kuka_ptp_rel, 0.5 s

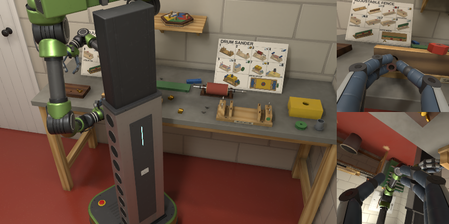R joints -10 22 81 74 -98 146, 482 39 192, -59 46 -67, -31 -89 -34, 26, tips 0 -22 146, 12 21 147, -12 21 147. L joints -35 -30 87 112 -60 -39, 267 -57 46, 66 -75 0, -75 -66 0, 7, tips 0 13 145, 12 -8 146, -12 -13 147. Torso joints 727. Base. Camera -1166 622 1102, 63 -50 -59, -62 -78 -1

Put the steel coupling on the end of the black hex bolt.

R: PTP_REL {A1 0.03, A2 0.02, A3 -0.07, A4 0.01, A5 -0.01, A6 -0.04}
R: GRIP(25.9)
L: PTP_REL {A1 -0.25, A2 0.22, A3 -0.13, A4 0.13, A5 0.24, A6 0.02}
L: GRIP(0.0)
